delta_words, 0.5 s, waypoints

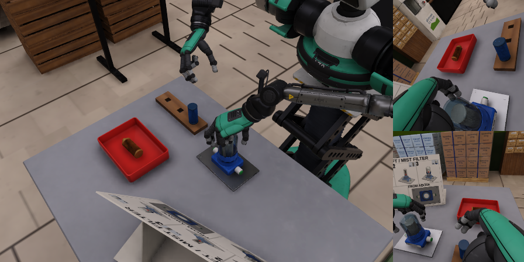R -5 616 796, 37 77 -53, -82 0 -57, 65, tips 15 7 124, 24 86 125, 6 87 125, -9 40 66, -21 39 60. L 59 697 589, 1 100 0, 100 -1 -7, 73, tips 15 -3 124, 24 -91 125, 6 -90 125, -10 -40 66, -21 -39 59. Base. Camera 809, -3 74 67, 100 5 0

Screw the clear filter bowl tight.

R right 0 open 1t500499500i500500500m500500500r500500499l500500500 L left 2 up 1 ccw 53 open 1t500501500i500500500m500499500r500500499l500500500 B500500500
